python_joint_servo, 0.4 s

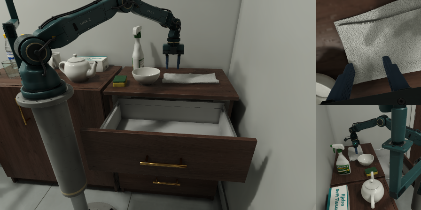R joints -3 64 50 1 67 -45, 638 34 275, -1 -1 -100, 73 -68 0, 48. Camera -82 -727 591, 55 69 -47, 78 -63 0
arm.servo_j([-0.056, 1.120, 0.867, 0.015, 1.165, -0.780])
arm.gripper.move(0.048)

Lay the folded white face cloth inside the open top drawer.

arm.servo_j([-0.068, 1.198, 0.886, 0.010, 1.065, -0.758])
